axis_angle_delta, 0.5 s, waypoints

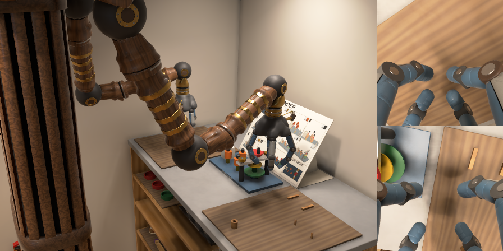R 657 -121 152, 1 1 -100, -57 -82 -1, 74, tips 0 -47 179, 47 0 179, 0 46 179, -46 0 179. L 551 392 108, 0 0 -100, -97 -25 0, 33, tips 0 26 178, 27 0 179, 0 -26 178, -27 0 179. Base. Camera -222 -1219 826, 41 83 -36, 89 -45 -1

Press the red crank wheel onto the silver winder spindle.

right position: -7.4 -8.0 -2.0; rotation: -0.44 0.39 -0.81 1.0; gripper: 7.3; thumb: 0.0 0.1 0.0; index: 0.0 0.0 0.0; middle: 0.0 0.0 0.1; ring: 0.0 0.0 0.0
left position: 0.0 0.0 0.0; rotation: -0.20 -0.92 0.35 0.1; gripper: 3.4; thumb: 0.0 0.0 0.0; index: 0.0 0.0 0.1; middle: -0.1 0.0 0.0; ring: 0.1 0.0 0.0
base: 0.0 0.0 0.0
